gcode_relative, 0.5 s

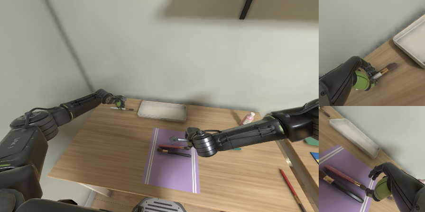R 409 -89 866, 0 0 -100, 100 2 0, 32, tips 15 23 124, 24 70 126, 6 70 125, -10 40 62, -21 39 57. L 631 364 816, 0 -1 -100, -100 -2 0, 10, tips 15 -33 125, 25 -57 127, 7 -58 126, -10 -40 66, -21 -39 59. Base. Camera 103 14 1432, 68 10 -72, 15 -99 0

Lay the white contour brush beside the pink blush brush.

T1 G91 G1 X10.3 Y-109.9 Z-0.6 A0.0 B0.1 C3.0 S31.9
T1 M100 (thumb) -0.2 1.0 0.1
T1 M100 (index) -0.1 0.0 -1.2
T1 M100 (ring) 0.4 -0.3 3.5
T1 M100 (little) 0.0 -0.7 1.1
T2 G91 G1 X-14.7 Y-23.2 Z33.7 A0.0 B0.0 C0.0 S0.0
T2 M100 (thumb) 0.6 -11.8 -3.2
T2 M100 (index) -1.3 4.5 -1.3
T2 M100 (middle) -1.2 4.7 -1.5
T2 M100 (ring) 0.1 0.0 -5.6
T2 M100 (little) 0.6 -0.3 -4.0
